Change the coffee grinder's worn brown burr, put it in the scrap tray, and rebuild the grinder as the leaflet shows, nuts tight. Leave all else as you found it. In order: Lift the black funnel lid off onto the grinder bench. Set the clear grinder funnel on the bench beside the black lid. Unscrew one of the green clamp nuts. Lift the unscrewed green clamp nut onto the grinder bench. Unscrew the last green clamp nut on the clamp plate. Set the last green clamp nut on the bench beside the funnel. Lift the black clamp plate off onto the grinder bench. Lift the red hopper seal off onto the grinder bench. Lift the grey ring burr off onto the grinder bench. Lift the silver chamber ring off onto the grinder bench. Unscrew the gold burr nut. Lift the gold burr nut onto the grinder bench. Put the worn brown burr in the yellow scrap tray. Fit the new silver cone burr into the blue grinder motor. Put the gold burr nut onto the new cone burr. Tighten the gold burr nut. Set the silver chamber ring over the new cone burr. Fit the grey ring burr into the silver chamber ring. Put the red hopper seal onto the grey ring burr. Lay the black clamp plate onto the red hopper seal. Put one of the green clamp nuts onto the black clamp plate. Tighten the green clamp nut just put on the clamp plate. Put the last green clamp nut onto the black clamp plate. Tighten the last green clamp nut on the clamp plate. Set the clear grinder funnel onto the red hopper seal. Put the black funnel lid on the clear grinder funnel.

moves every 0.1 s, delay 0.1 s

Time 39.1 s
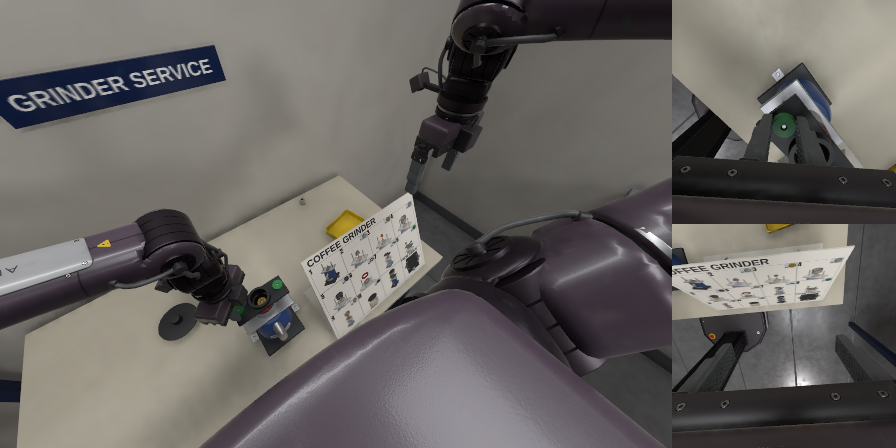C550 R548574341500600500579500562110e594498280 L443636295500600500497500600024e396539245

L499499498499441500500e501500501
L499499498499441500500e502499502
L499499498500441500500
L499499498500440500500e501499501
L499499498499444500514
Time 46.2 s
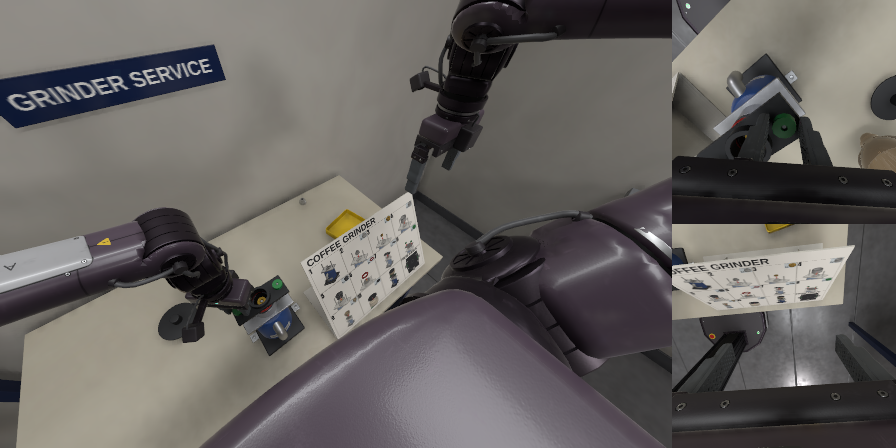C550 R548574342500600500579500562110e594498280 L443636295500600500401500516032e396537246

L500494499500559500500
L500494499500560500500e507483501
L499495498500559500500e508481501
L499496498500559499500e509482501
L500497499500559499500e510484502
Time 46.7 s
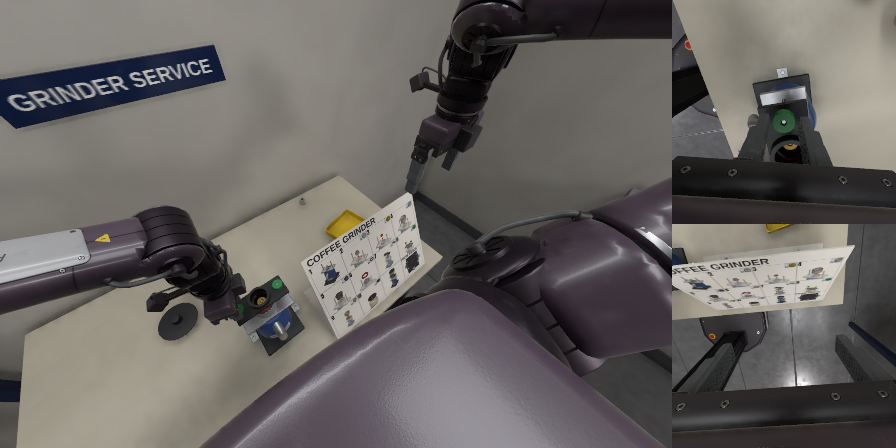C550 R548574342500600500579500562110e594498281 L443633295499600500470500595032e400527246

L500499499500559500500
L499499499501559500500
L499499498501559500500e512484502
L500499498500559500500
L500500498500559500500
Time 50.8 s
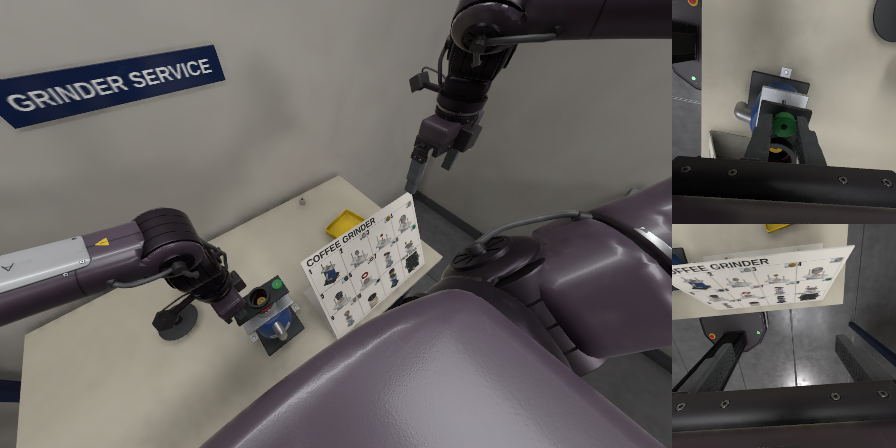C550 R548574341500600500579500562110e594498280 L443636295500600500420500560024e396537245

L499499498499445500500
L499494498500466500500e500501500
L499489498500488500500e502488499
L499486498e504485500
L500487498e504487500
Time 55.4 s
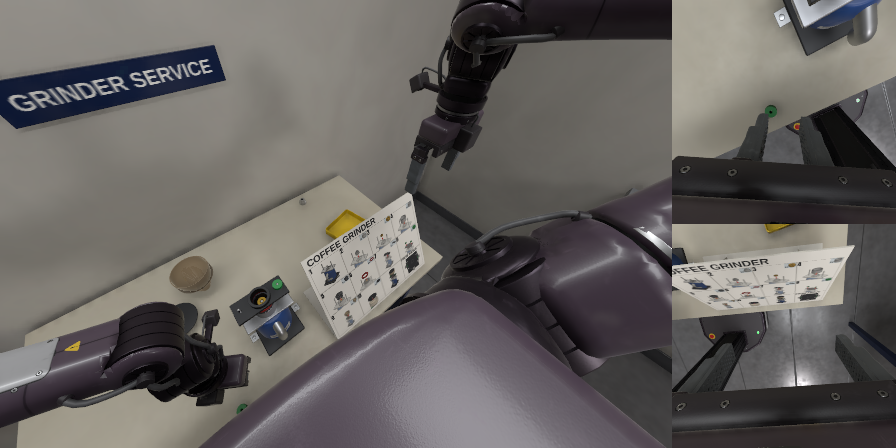C550 R548574342500600500579500562110e594498281 L446646264500600501600500501033e386547233

L518462545499551500500
L520470550500551500500
L521477553500551499500e532477531
L521485554500551499500e537481532
L519492553501549500500e539487530
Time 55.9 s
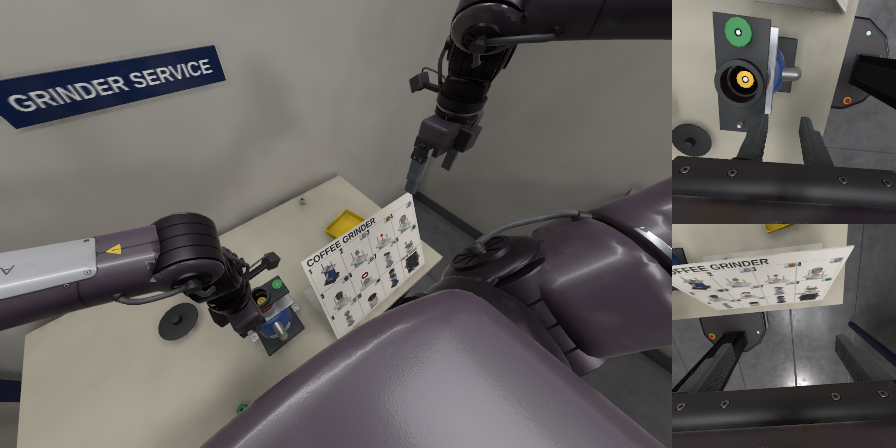C550 R548574342500600500579500562110e594498281 L456629291500600499557499418033e400532249

L515498543501539500500e534494524
L510501532501529500500e527497518
L506503520501519499500
L503503511500512500500
L502501504
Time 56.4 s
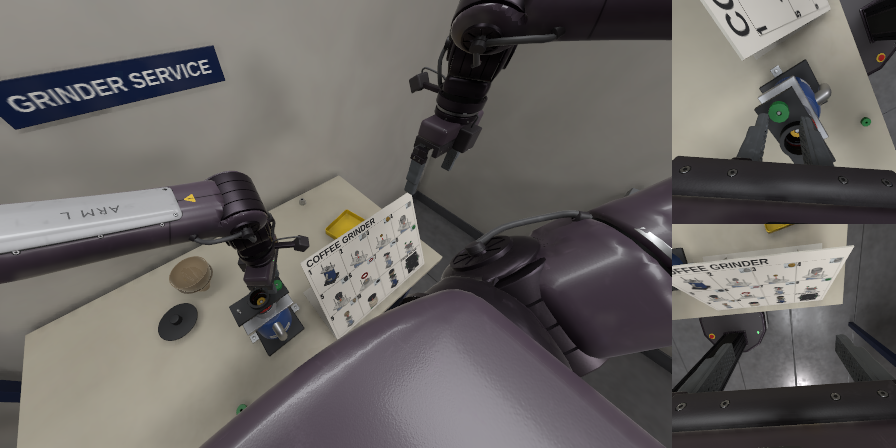C550 R548574341500600500579500562110e594498280 L462629310500600499502499400033e416528260

L501500500501501500500
hold
hold
L499506498
L499513498
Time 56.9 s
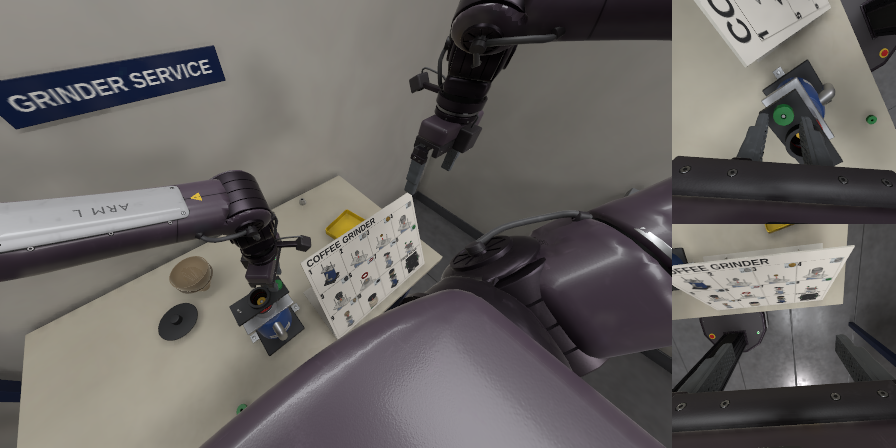C550 R548574341500600500579500562110e594498281 L463630311500600500499500400033e418528261

L500516499
L500515500500500500467
L500509499
hold
hold
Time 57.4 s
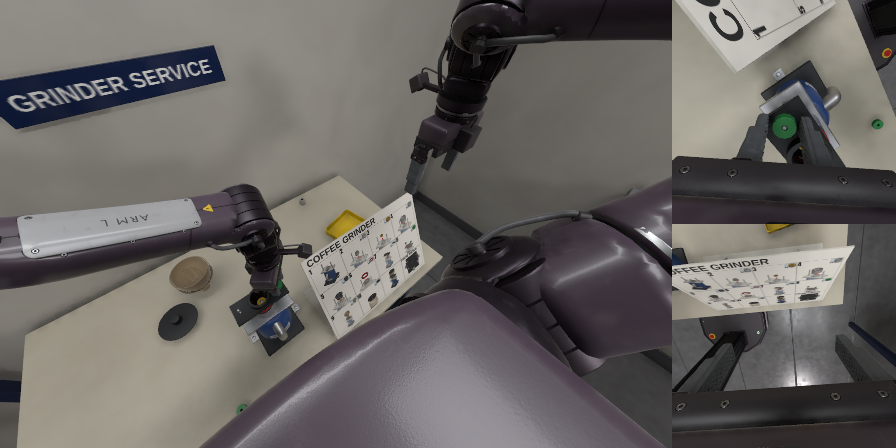C551 R548574341500600500579500562110e594498281 L463637311500600499499499400033e418532263

hold
hold
hold
hold
L500499499500476500500
L500498499500453500500
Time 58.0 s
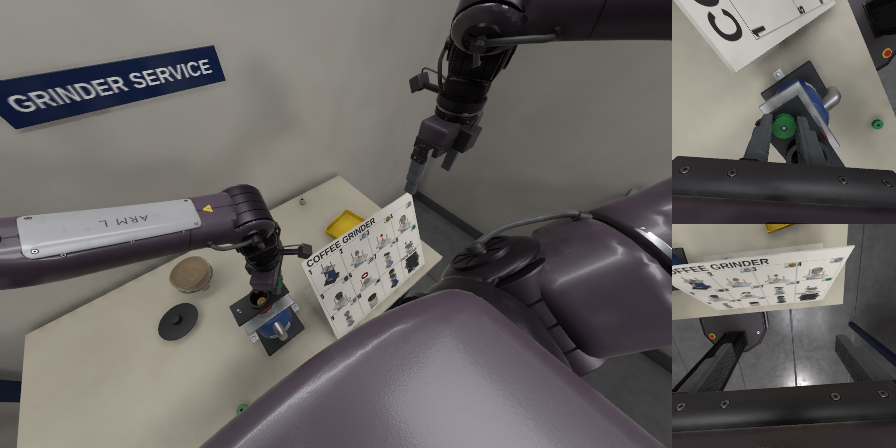C550 R548574341500600500579500562110e594498281 L463637311500600500504500400024e418532263

L500498499500444500500
L500498498500443500500
L500499498500444500500e498506500
L500499498500444500500e500500500
L500499498500444500500e500500500
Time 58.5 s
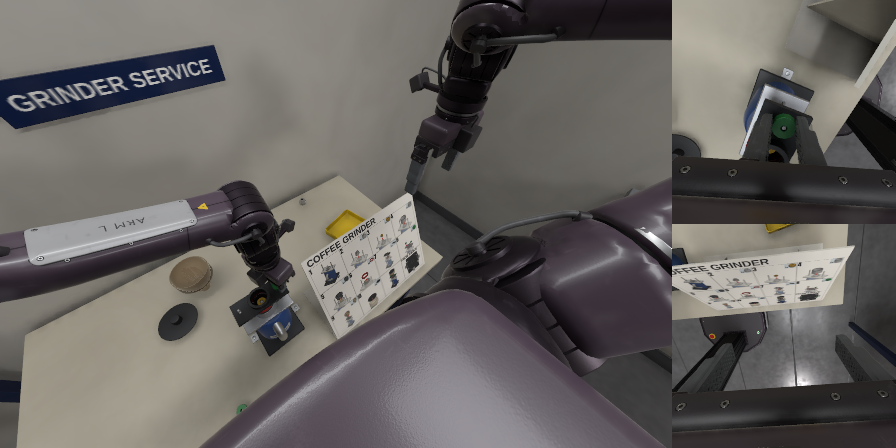C551 R548574341500600500579500562110e594498280 L463637311500600500589500454024e415539262

L500499498500443500500e502499501
L500498498500444500500e501502501
L500498498500444501500e502500501
L501498498500443501500e502499501
L501498498500443501500e504498502
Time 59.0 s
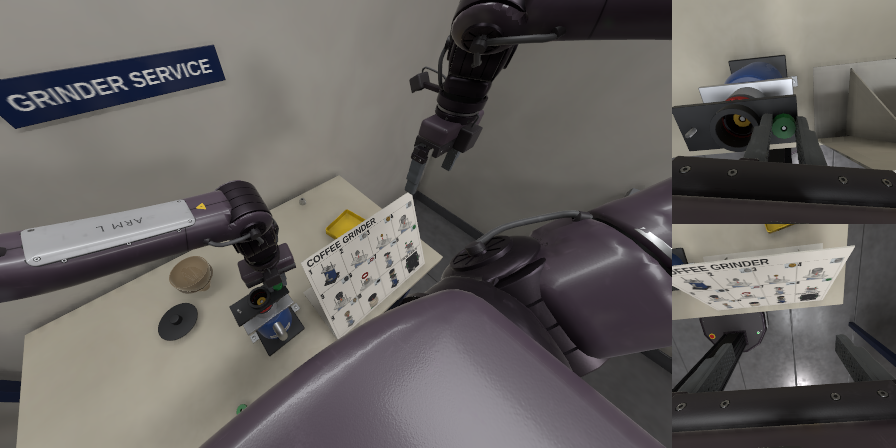C551 R548574341500600500579500562110e594498280 L463636311500600500583500556024e415539262

L501498498500444500500e503500502
L501498498500444500500e501502501
L501498498500443500500e502500501
L501498498500443500500e503502502
L501498498500444500500e504498502
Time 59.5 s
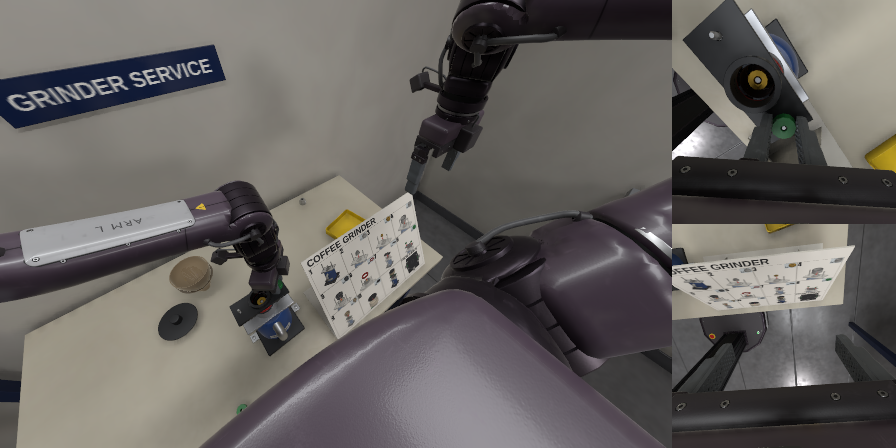C550 R548574341500600500579500562110e594498280 L463636311500600500490500600024e415539262

L502499498500444500500e503501502
L502499498500443500500e501502501
L501499499500443500500e502499501
L501499499500444500500e501502501
L501499499500447500514
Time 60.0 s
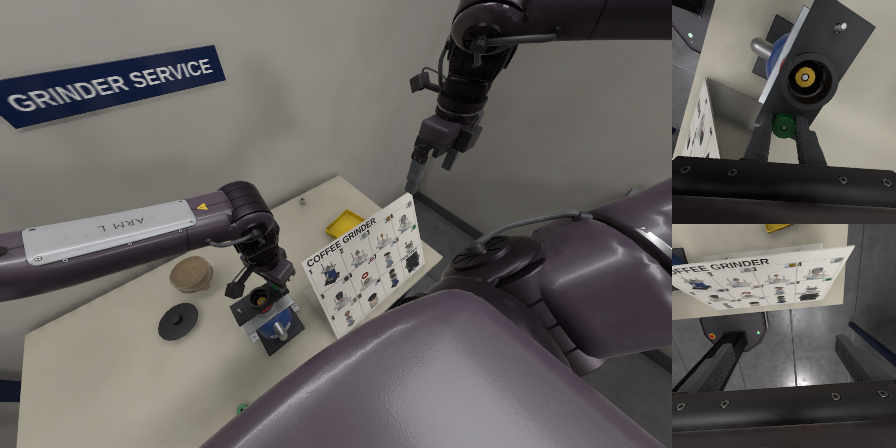C550 R548574341500600500579500562110e594498281 L463636311500600500408500539024e415539262

L501499499500467500508
L501499499500489500500
hold
L500499499500500500500
hold
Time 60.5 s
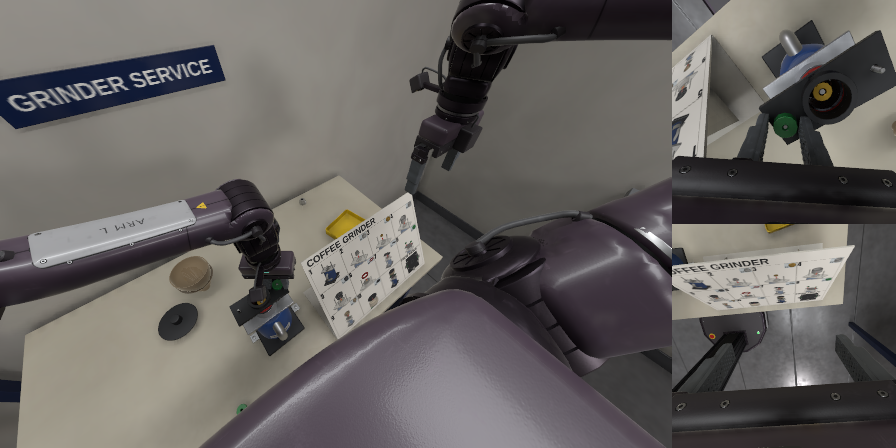C550 R548574341500600500579500562110e594498281 L463636311500600499400500500032e414542262

L499499498500504500500
L499499498500525500500e504490501
L499498498500547500500
L500496498500557500500
L501494498500559500500e509479500
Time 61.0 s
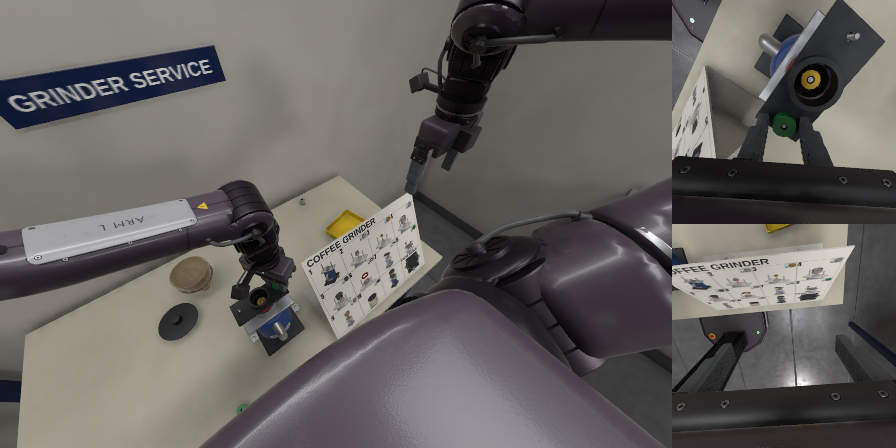C550 R548574341500600500579500562110e594498281 L463636311500600499411500546032e415538262

L500494499500559499500e510477499
L499494499500559499500e510479499
L500496499500559500500e511482500
L500498499501560500500e513482500
L500499498501559500500
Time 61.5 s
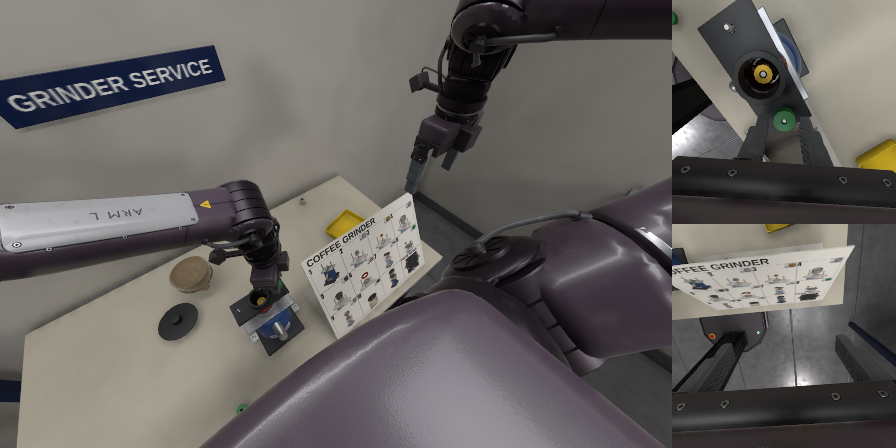C550 R548574341500600500579500562110e594498281 L463634311500600500503500600032e420527262

L500498498500559500500
L499499499500559500500e518483500
L499499499500559499500e512489500
L499499498500559499500e502498500
L499499498500559500500e501501501
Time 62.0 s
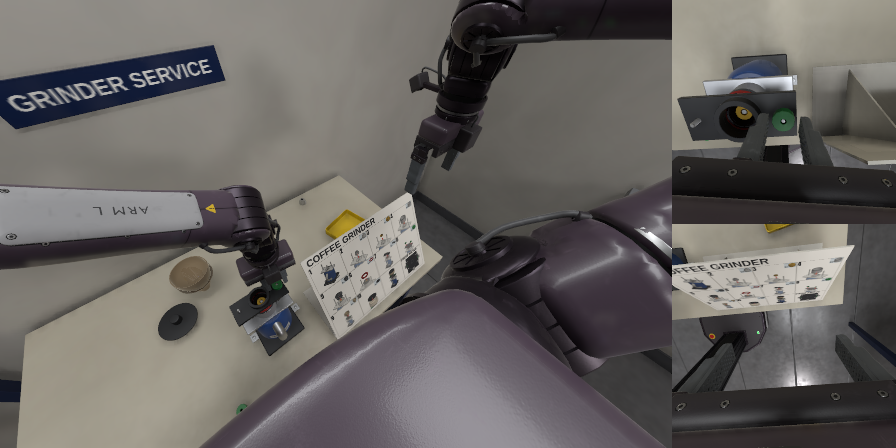C550 R548574341500600500579500562110e594498281 L463633311500600500592500540032e427518261

L499500499500559500500e502500501
L500501499500559500500e499503501
L500502499500559500500e498506502
L501503499500559499500e499505502
L501504499500559499500e500506503
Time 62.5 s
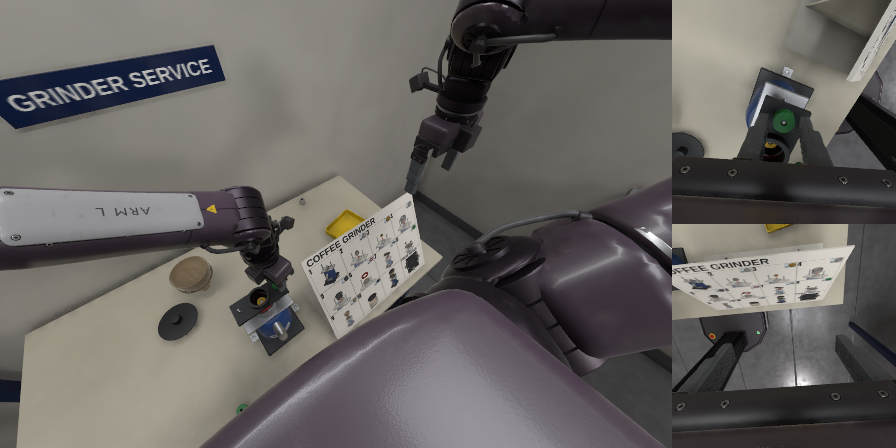C550 R548574341500600500579500562110e594498281 L463634311500600499576500435032e427519262

L500505498501559500500e499507503
L500503498501559500500e499506502
L499502498500555500468
L499501499500535500500e504498501
hold
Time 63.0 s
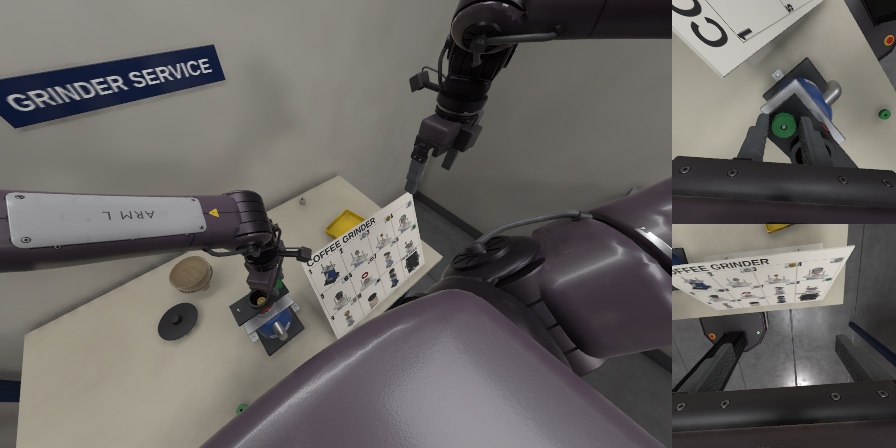C550 R548574341500600500579500562110e594498281 L463636311500600500481500402032e427520262

hold
L500499499
L500499499500500500500
L500499499500496500500
L500499499500475500500e487517502
L500499499500453500500
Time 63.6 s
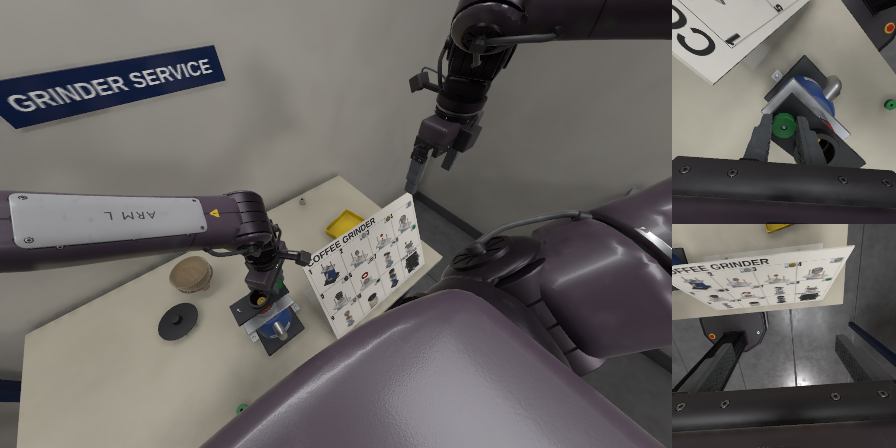C550 R548574341500600500579500562110e594498281 L463636311500600500479500402025e427520262

L500499499500443500500
L500499499500441500500
L500499498500440500500
L500499498500440500500
L500499498500441500500e494513500
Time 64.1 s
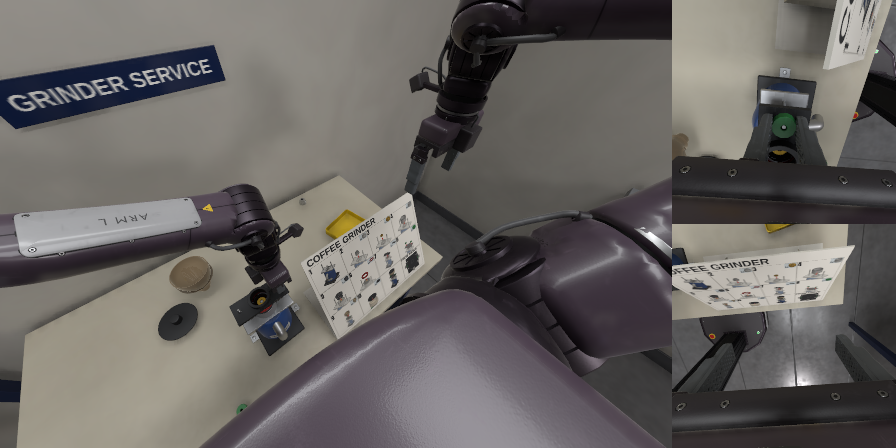C550 R548574341500600500579500562110e594498281 L463636311500600500573500431025e418532263

L500499498500441500500
L500500498500441500500
L500500498500441500500e496511500
L500500498500441500500e502499501
L500500498500441501500e502499501
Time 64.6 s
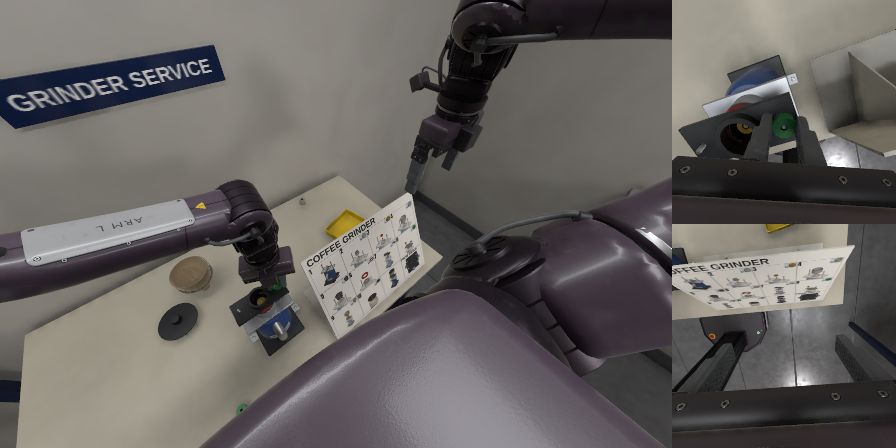C550 R548574341500600500579500562110e594498280 L463636311500600500593500536025e415539262

L501500498500441501500e501502501
L501499498500441500500e502499501
L501499498500441500500e502499501
L501500498500441500500e502499501
L501499498500441500500e501502501
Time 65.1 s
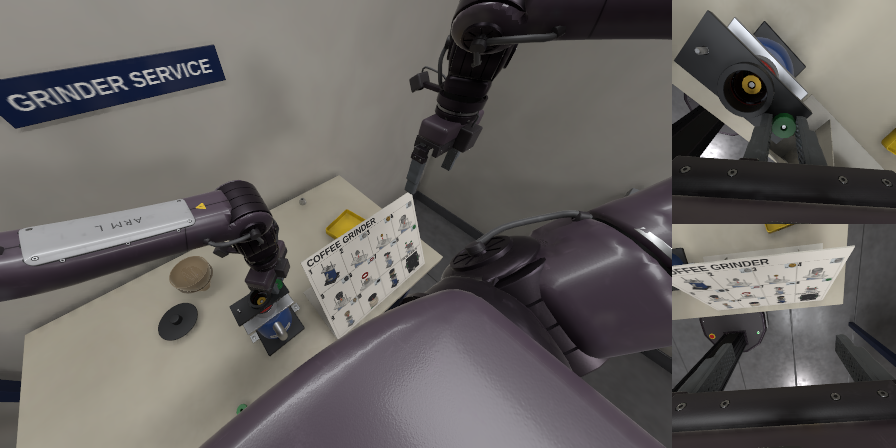C550 R548574341500600500579500562110e594498280 L463636311500600500508500600025e415539262

L501499498500441500500e501502501
L500499498500441500500e502499501
L500499498500441500500e502500501
L500499499500440500500e501502501
L500499499500445500514
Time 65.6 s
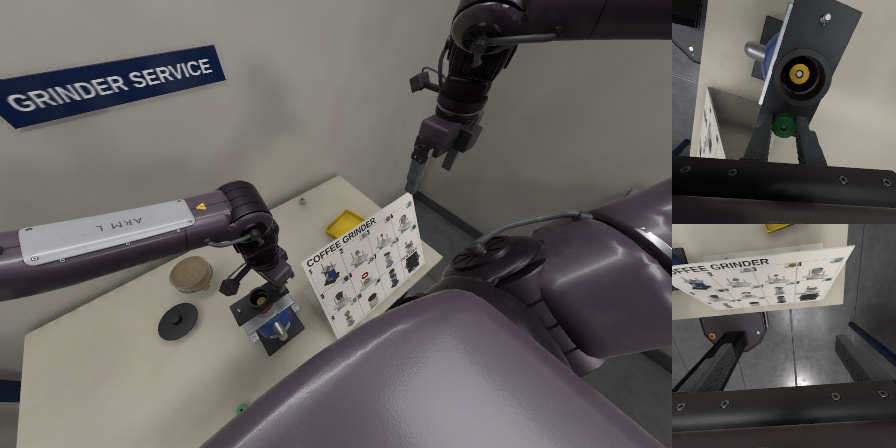C550 R548574341500600500579500562110e594498280 L463636311500600500414500551025e415538262

L500499499500466500507e500506501
L500499499500488500500
hold
hold
hold
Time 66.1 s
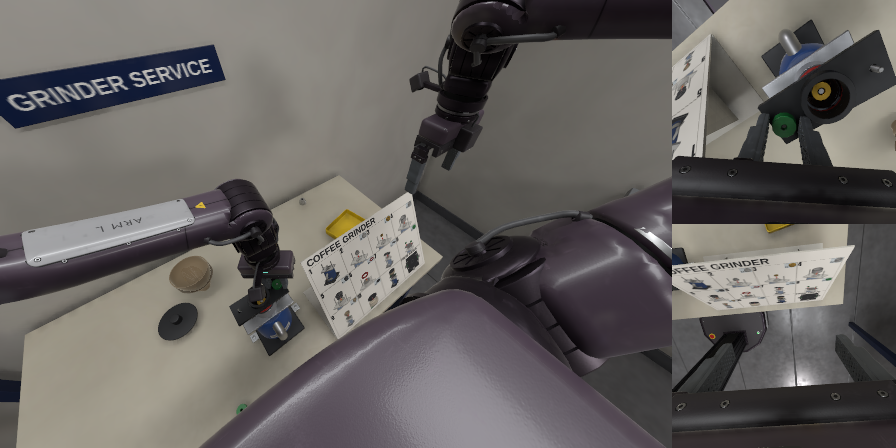C550 R548574341500600500579500562110e594498281 L463636312500600500400500500032e414540262

hold
hold
L500499498500525500500
L500497498500550500500
L500495498500558500500e507480500
L500495498500559500500e510477500
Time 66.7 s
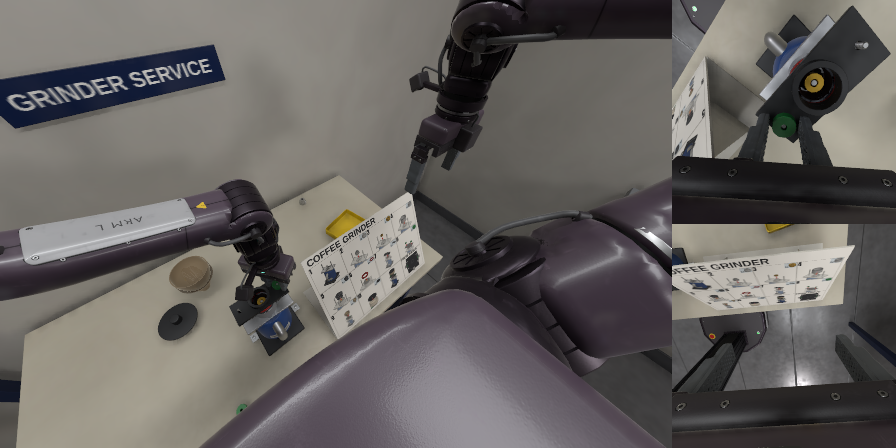C550 R548574341500600500579500562110e594498281 L463635311500600500407500536032e415537262

L500494499500559500500e511478500
L500494499500559500500e512480500
L500496499500559500500e511481499
L500498499500559499500e513482499
L500498498500559499500
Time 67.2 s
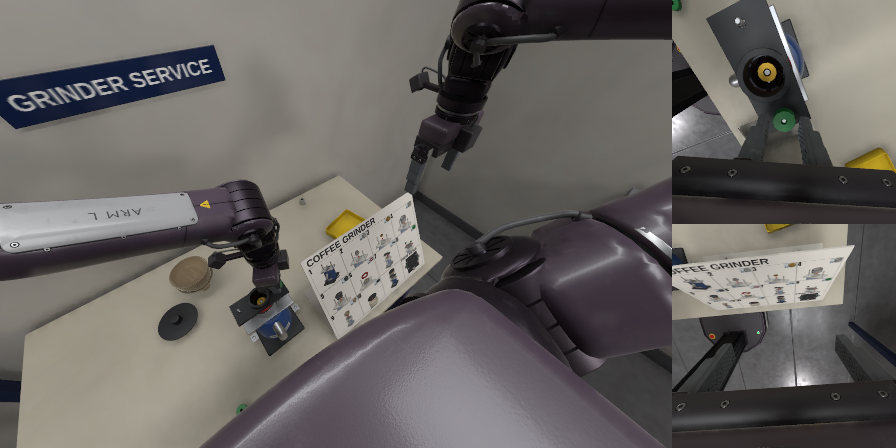C550 R548574341500600500579500562110e594498281 L463633311499600500492500600032e421526262

L500498498500559500500
L500499499501559500500
L500500499501559500500e508494501
L499500499500559500500e502499501
L500500498500559500500e501501501
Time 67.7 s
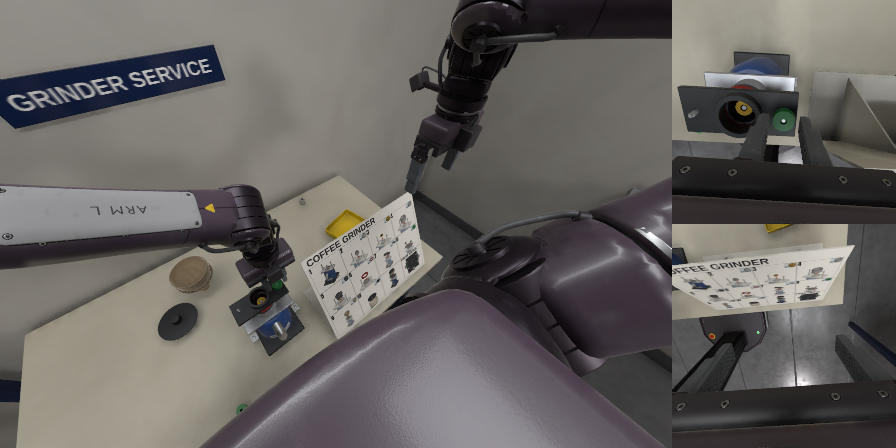C550 R548574341500600500579500562110e594498281 L463633311500600500586500550032e427518261

L500500498500559499500e500502501
L500500498500560499500e501501501
L499501499500559500500e502502502
L500503498500559500500e500506503
L500504498500559500500e498507503
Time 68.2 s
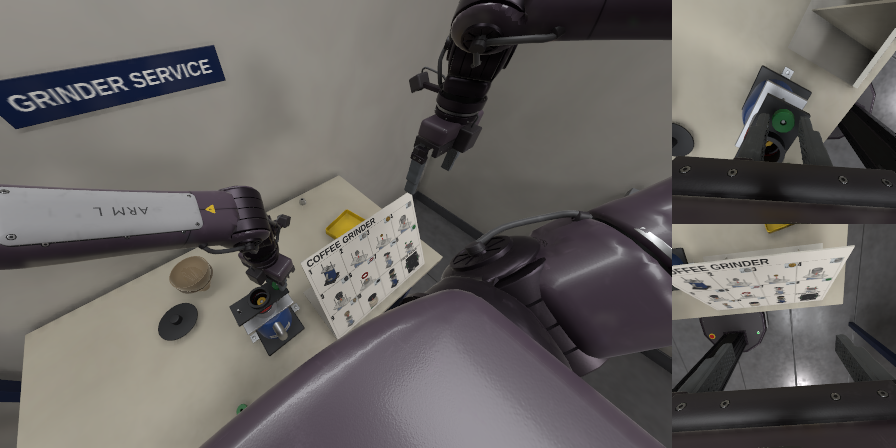C550 R548574341500600500579500562110e594498281 L463634311500600500583500444032e427518261

L499504499501559500500e499506502
L500503499500559499500e499505502
L501502498500555500468e498506502
L500501498500534500500
L500500498500512500500
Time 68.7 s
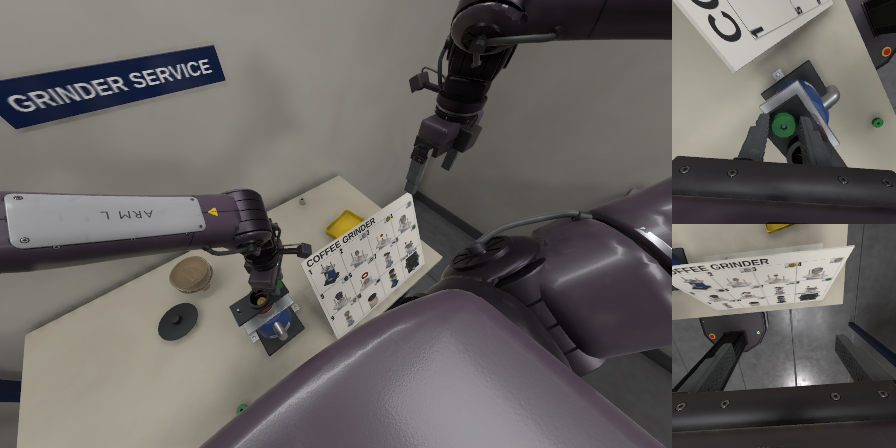C550 R548574341500600500579500562110e594498281 L463636311500600500488500401032e426521262

hold
hold
hold
L500499498500496500500
L500499499500475500500
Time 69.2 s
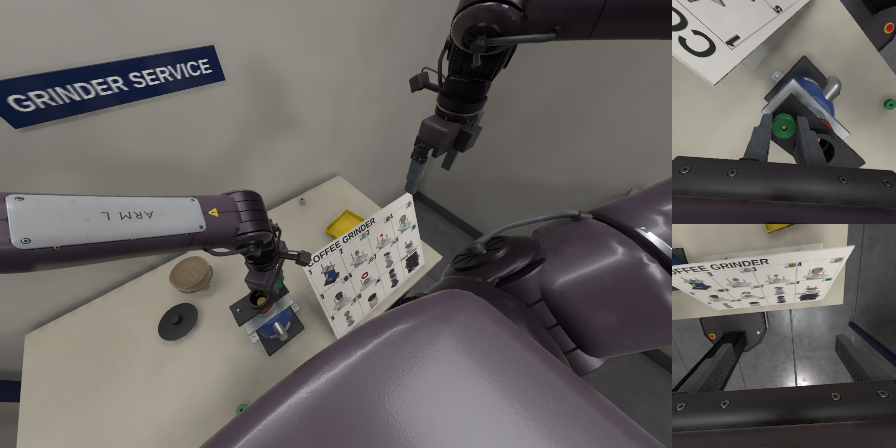C550 R548574341500600500579500562110e594498280 L463636311500600500477500403025e426521262

L499499499500453500500
L499499499500443500500
L499499499500441500500
L499500498500440500500
L499500498500441500500
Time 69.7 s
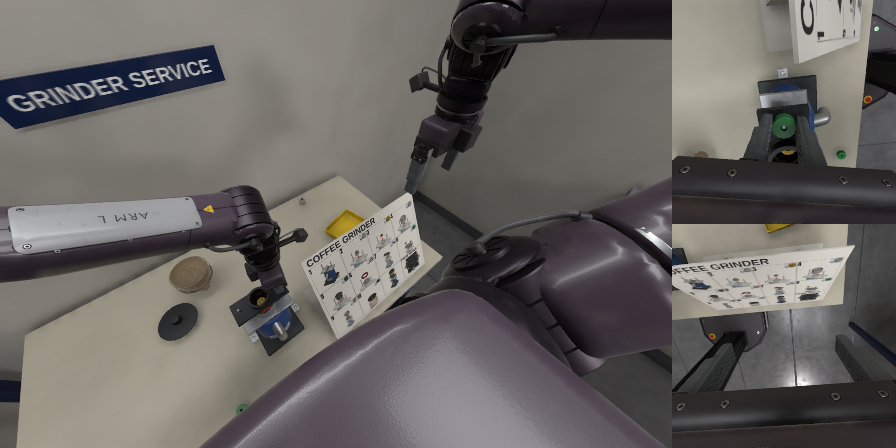C550 R548574341500600500579500562110e594498280 L463636311500600500555500417025e420528262

L499500498500441500500
L499500498500441500500
L500500498500441500500e494516500
L500500497500441500500e499508501
L500500497500441500500e501502501
